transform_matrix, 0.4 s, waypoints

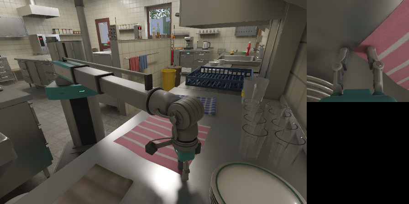R 923 491 13, 0 0 -100, -100 8 0, 28. Camera 1215 336 376, -89 23 -40, 26 97 -3
matrix: -0.077 -0.997 -0.003 0.923 -0.997 0.077 0.005 0.491 -0.004 0.004 -1.000 0.013; gripper: 0.028

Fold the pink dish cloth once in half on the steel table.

matrix: -0.077 -0.997 -0.002 0.922 -0.997 0.077 0.004 0.490 -0.004 0.003 -1.000 0.011
